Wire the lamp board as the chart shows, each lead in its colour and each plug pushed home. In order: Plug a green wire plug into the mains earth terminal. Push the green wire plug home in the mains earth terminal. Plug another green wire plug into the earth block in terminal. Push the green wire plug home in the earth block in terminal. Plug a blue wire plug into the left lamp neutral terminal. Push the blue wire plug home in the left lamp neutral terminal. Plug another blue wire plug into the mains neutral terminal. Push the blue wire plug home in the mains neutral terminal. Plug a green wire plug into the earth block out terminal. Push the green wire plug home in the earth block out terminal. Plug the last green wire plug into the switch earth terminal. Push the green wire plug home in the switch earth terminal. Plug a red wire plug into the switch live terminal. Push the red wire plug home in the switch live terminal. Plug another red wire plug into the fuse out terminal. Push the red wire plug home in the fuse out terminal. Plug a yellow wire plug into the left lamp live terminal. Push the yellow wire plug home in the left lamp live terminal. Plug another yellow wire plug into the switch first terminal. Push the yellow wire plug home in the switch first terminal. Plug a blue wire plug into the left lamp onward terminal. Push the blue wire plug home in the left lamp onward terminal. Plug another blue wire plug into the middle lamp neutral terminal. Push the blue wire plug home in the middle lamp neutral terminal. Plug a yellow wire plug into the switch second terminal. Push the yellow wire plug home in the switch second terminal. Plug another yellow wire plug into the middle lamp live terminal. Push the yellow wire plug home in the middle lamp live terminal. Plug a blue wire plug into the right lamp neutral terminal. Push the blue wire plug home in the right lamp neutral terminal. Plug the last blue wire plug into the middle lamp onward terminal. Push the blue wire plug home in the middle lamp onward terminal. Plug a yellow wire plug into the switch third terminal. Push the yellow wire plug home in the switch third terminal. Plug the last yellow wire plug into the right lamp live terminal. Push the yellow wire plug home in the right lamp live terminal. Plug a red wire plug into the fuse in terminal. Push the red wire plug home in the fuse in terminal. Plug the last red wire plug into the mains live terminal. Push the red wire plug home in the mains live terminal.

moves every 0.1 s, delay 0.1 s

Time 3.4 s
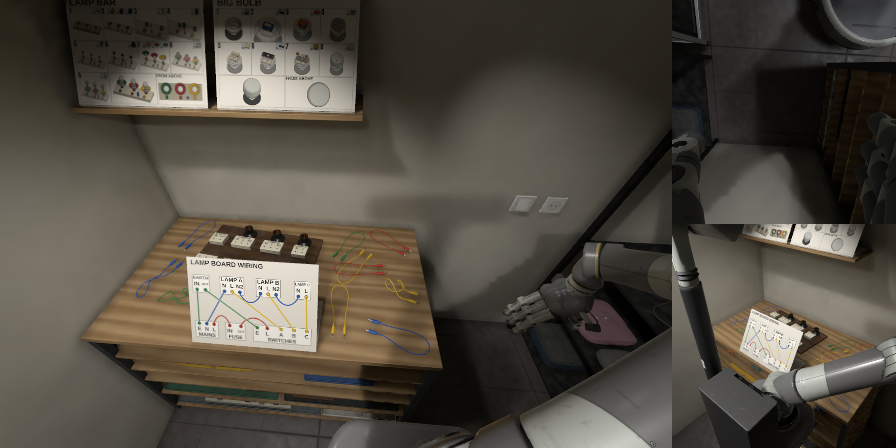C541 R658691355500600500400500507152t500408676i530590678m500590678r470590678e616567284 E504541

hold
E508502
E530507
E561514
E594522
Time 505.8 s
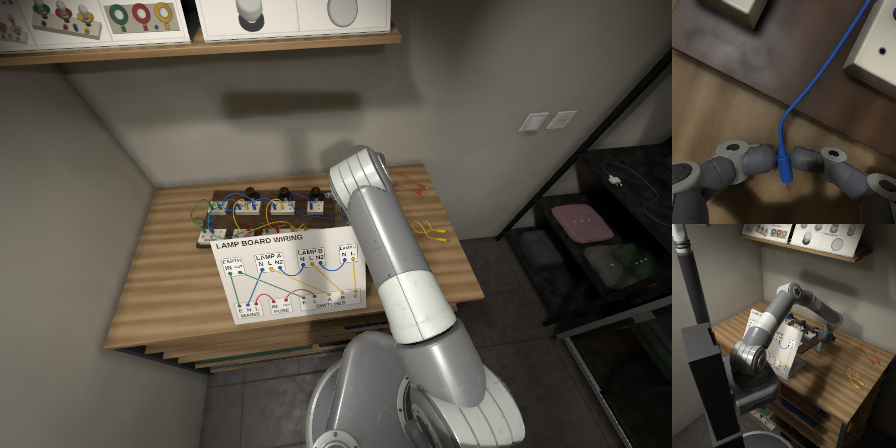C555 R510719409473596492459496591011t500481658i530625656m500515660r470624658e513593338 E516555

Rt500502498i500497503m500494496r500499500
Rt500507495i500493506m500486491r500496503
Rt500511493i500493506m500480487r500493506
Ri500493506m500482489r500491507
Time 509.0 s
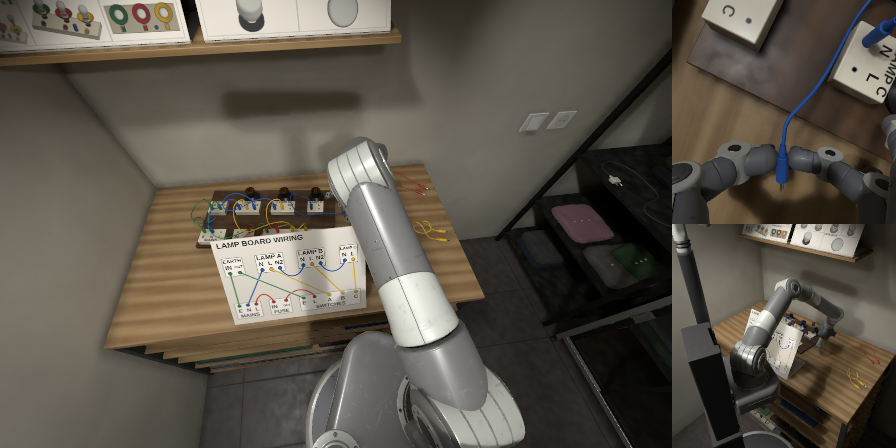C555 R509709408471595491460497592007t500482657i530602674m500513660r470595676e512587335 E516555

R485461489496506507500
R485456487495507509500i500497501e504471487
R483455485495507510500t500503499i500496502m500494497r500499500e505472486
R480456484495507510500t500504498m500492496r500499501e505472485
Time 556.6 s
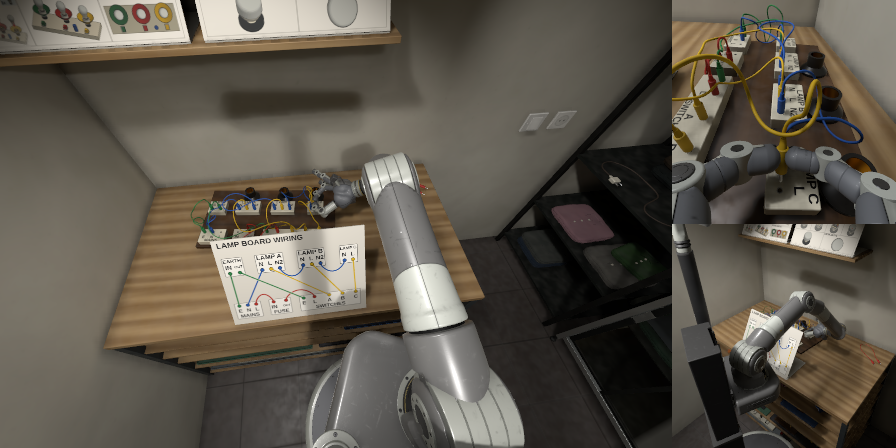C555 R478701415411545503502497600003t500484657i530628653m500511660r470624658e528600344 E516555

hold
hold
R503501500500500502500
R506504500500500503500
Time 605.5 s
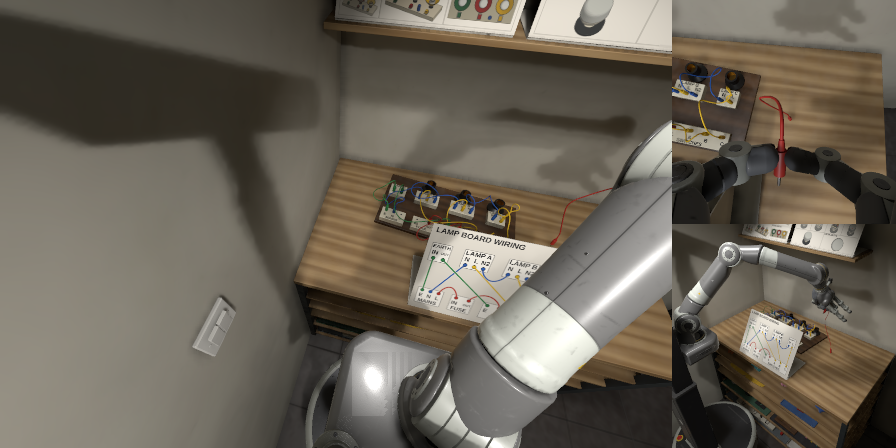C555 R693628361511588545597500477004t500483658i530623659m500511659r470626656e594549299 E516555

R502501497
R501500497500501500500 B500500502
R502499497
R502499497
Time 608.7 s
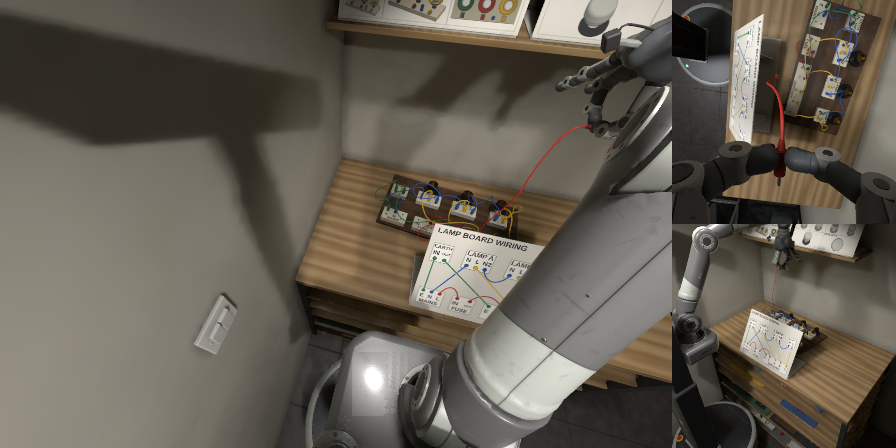C555 R623580365495600501512500599004t500483658i530623659m500511659r470626656e568532288 E516555

R468500518500472499500
R471500517500472500500
R472500518500472499500
R472499517501472499500
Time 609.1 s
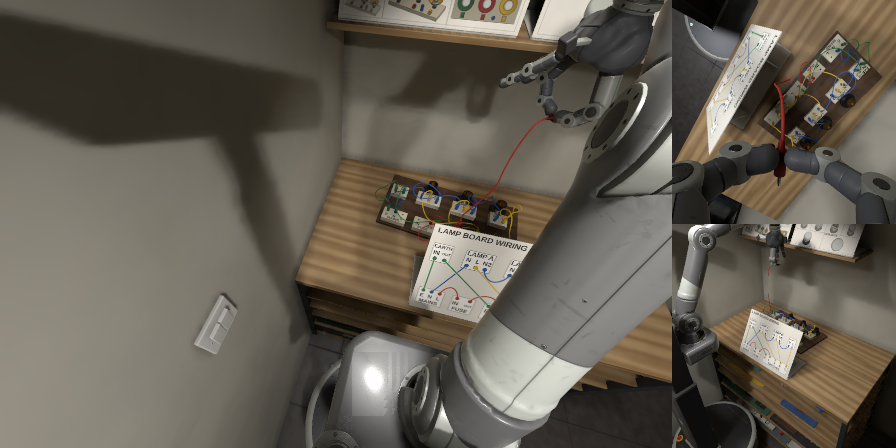C555 R608580373497600499469501595004t500483658i530623659m500511659r470626656e564532289 E516555

R471499517501472499500
R469499516501472499500
R465500517501472500500
R458501518501472500500
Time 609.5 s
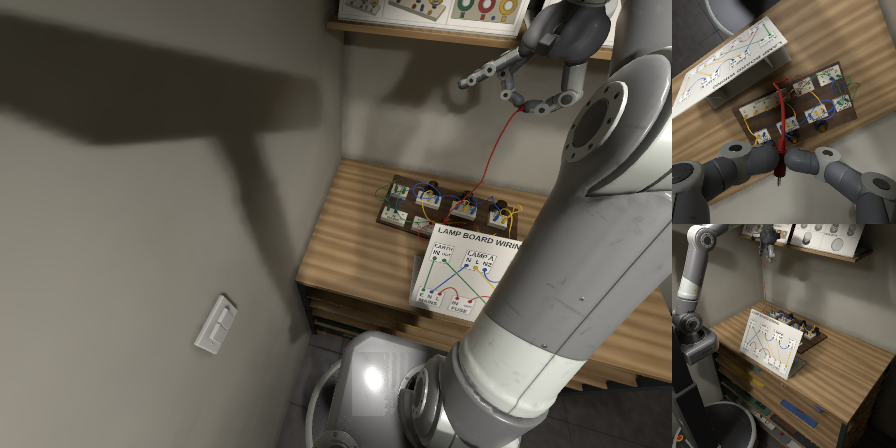C555 R593580382500600499427500568004t500483658i530623659m500511659r470626656e560532291 E516555

R454503518501473500500
R456503514501473500500
R460502509500472500500
R464502505500472500500
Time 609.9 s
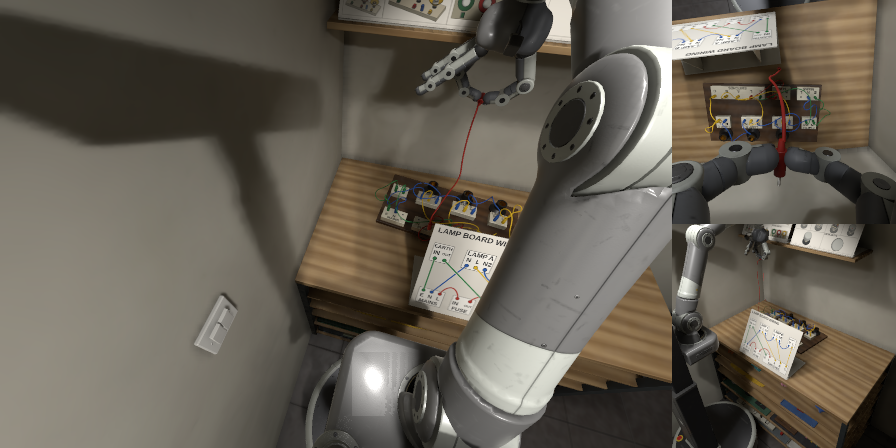C555 R575581388500600500407500537004t500483658i530623659m500511659r470626656e557533293 E516555

R465503504500472500500
R463503503500471501500
R459504503500472501500
R456507500500474500500
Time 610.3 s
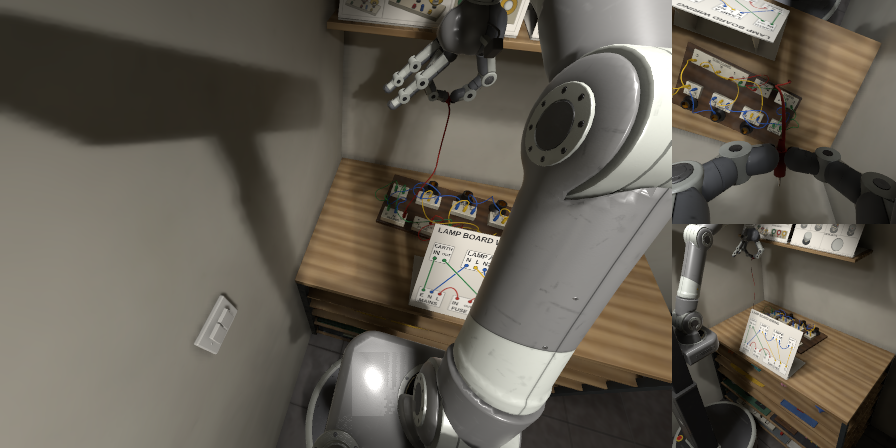C555 R559582390500600500400500493004t500483658i530623659m500511659r470626656e554532293 E516555

R455510497500475500500
R455512494500475501500
R457514492500473501500
R460517491501473500500
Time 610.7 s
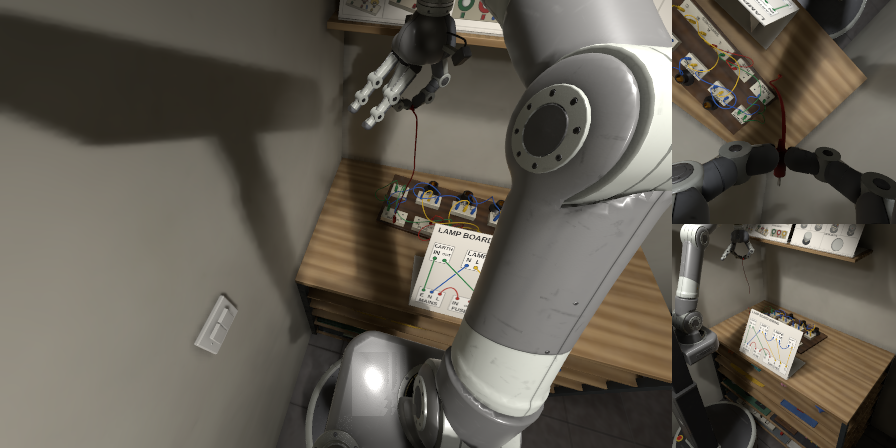C555 R539587389500600500411500454004t500483658i530623659m500511659r470626656e550531292 E516555

R463520490501475500500
R469524491500480500500
R476527493499485500500
R480533495498487499500
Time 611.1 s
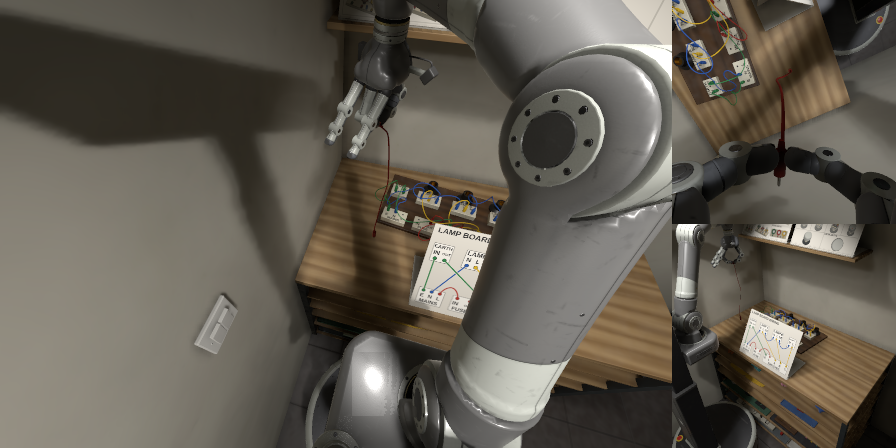C555 R523596385501600500434501425004t500483658i530623659m500511659r470626656e547530289 E516555

R483536496499487498500
R488533497499489499500e494502504
R494529498499493499500
R499532501499495497500
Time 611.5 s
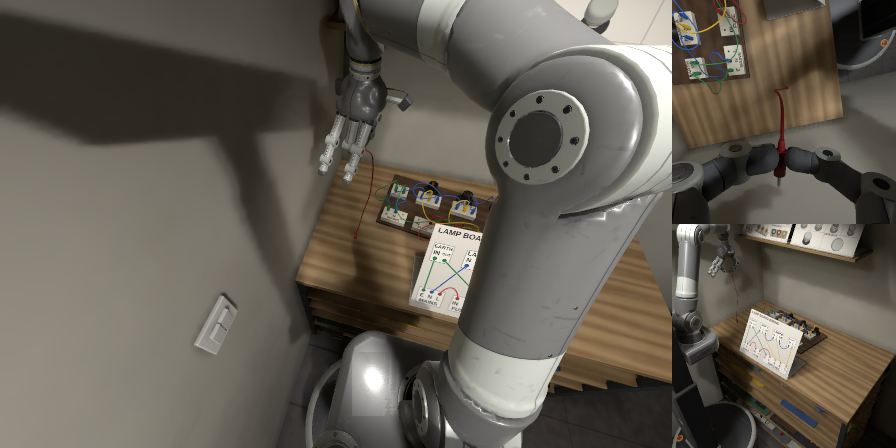C555 R516611382503600498450500413004t500483658i530623659m500511659r470626656e545531291 E516555

R502537502498495496500
R504535502498495496500
R507528502498496496500
R506515501
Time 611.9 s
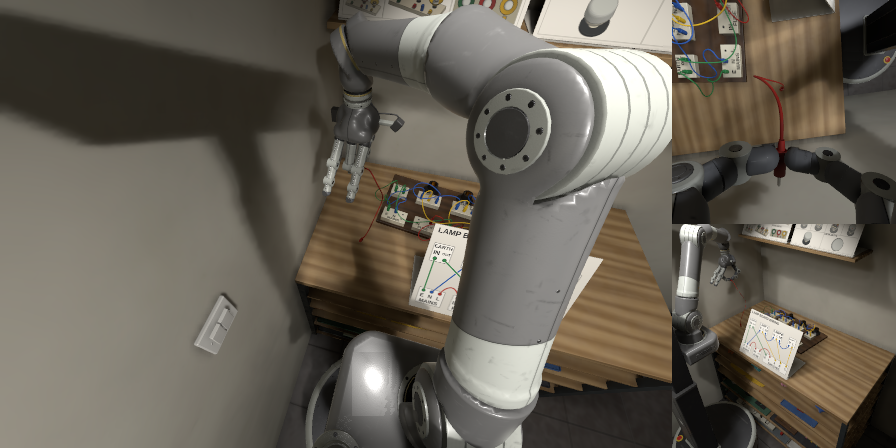C555 R516626383509600496457500410004t500483658i530623659m500511659r470626656e544534296 E516555

hold
hold
hold
hold
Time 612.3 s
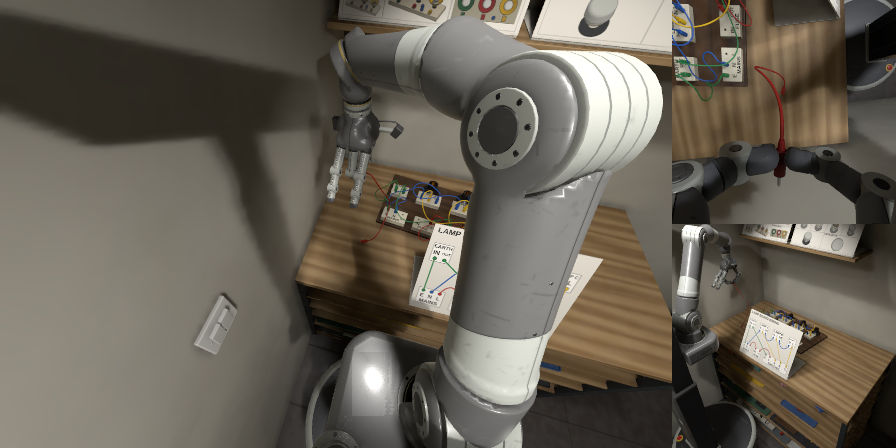C555 R517630383511599495459500409004t500483658i530623659m500511659r470626656e544535298 E516555

hold
R511517503498496494500
R523534506496493489500
R529543509494491485500
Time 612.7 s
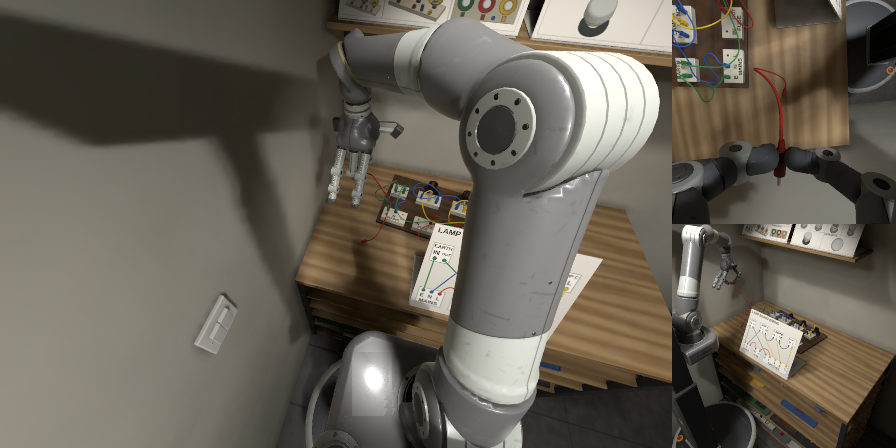C555 R521635385517598494462500407004t500483658i530623659m500511659r470626656e543538303 E516555

R532542509494489483500
R531542507495489482500
R531542507496489482500
R534541508497490483500
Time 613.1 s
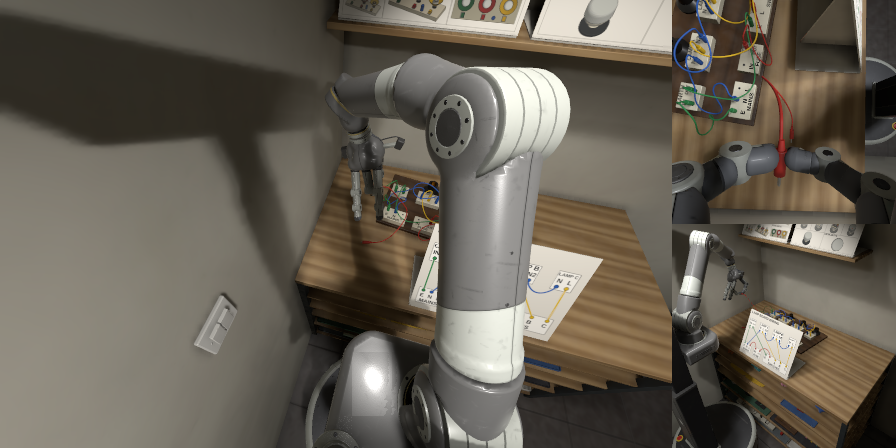C555 R533651387539592490475500403004t500483658i530623659m500511659r470626656e540544312 E516555

R537539508498491484500
R539537509499491482500
R539535511499490479500
R539534513499488476500
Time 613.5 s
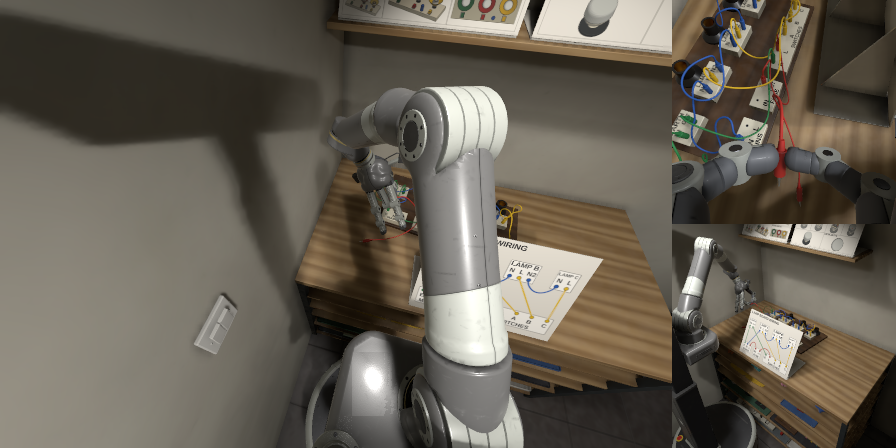C555 R550668391562578493489500401004t500483658i530623659m500511659r470626656e534555322 E516555

R540533514500487474500
R541533513502488475500
R539534512503490478500
R531534509502493485500
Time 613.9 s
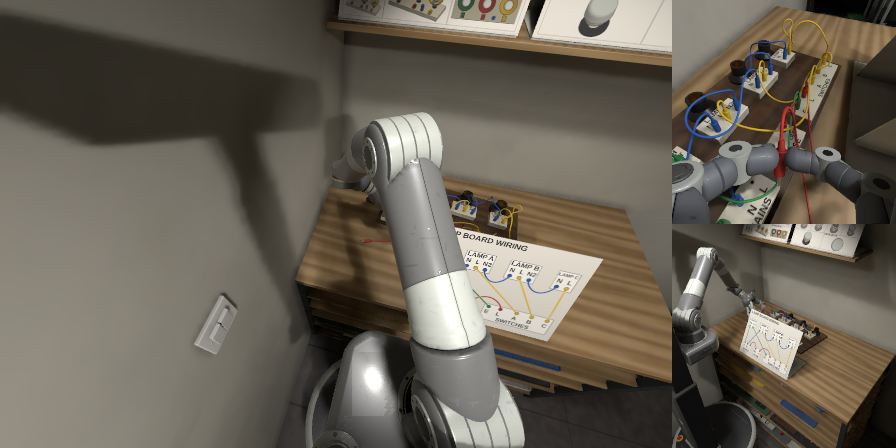C555 R568683397586551506507500400004t500483658i530623659m500511659r470626656e524571332 E516555

R521534506501496493500
R514528503
R511521501501499499500
R514512501
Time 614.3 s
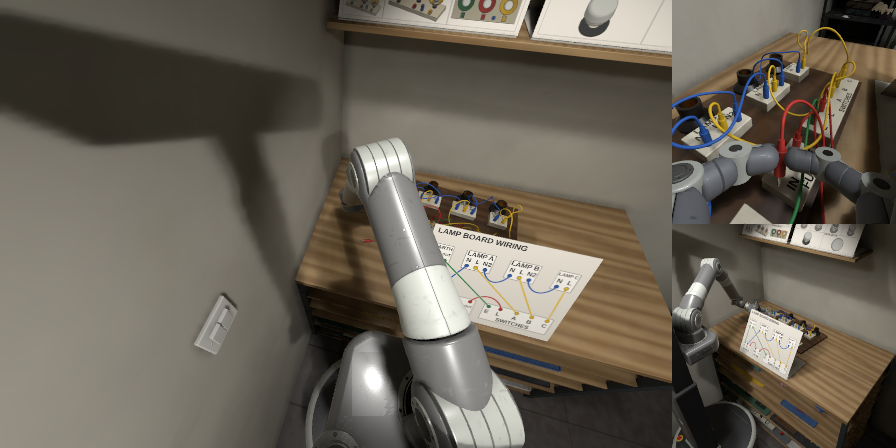C555 R579697400591539512513500401004t500483658i530623659m500511659r470626656e521587338 E516555

R517505502
R512501502
hold
R500499500
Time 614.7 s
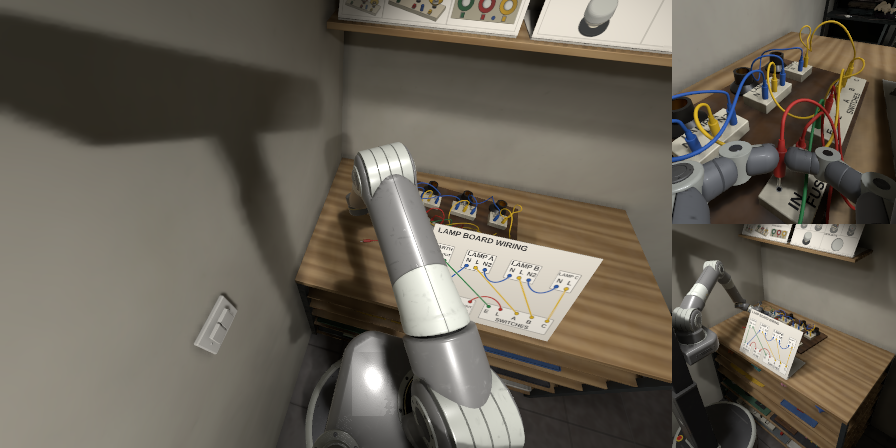C555 R585700401592538512513500401004t500483658i530623659m500511659r470626656e523590340 E516555

hold
hold
R501504499500500499500
R500508499500499498500
